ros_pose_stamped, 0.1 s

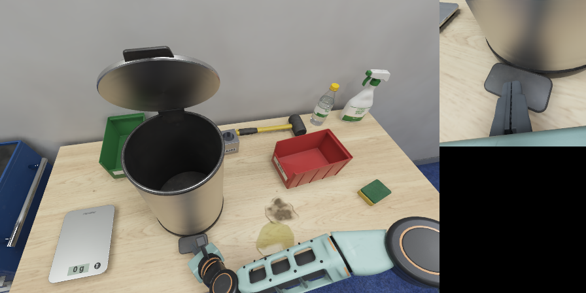R 570 556 23, 68 39 -63, 50 -87 0, 0. Camera 397 495 749, 59 -11 -80, -18 -98 0
pose: {position: {x: 0.5704, y: 0.5563, z: 0.0232}, orientation: {x: -0.871, y: -0.233, z: -0.418, w: 0.111}}
gripper: {position: 0.0000}

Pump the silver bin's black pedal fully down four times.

pose: {position: {x: 0.5707, y: 0.5565, z: 0.0306}, orientation: {x: -0.871, y: -0.233, z: -0.419, w: 0.111}}
gripper: {position: 0.0004}
